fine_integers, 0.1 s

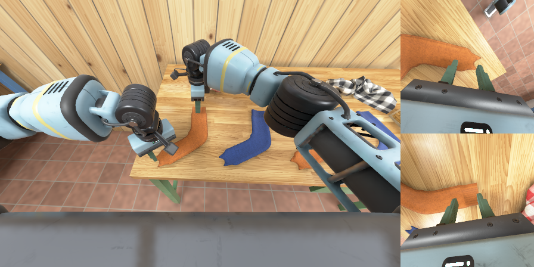R 633 11 842, 0 0 -100, 100 2 0, 44. L 405 129 845, 0 0 -100, -57 82 0, 44. Base. Head 0 55. Camera 203 0 1247, 57 0 -82, 0 -100 0
63252,1069,84216,-22016,-22358,21,4419,40495,12880,84458,9420,-29927,12,4378,0,0,0,12,9601

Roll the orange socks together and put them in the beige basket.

63370,1200,84157,-22035,-22369,-32,4419,40486,12877,84462,9419,-29927,18,4378,7,-19,-1,11,9600
